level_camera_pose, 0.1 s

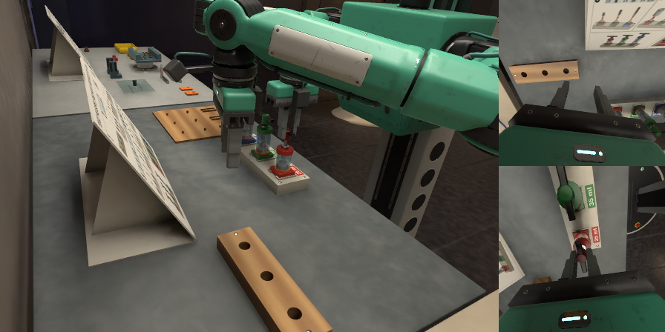R 112 318 765, 0 100 0, 89 0 45, 18. L -14 268 537, 0 100 0, -22 0 97, 49. Base. Camera 453, 3 48 88, 100 -7 0
R528580441500600500589500545018 L496567384500600500478500597049 B500500500

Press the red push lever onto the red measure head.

R528580441500600500589500545000
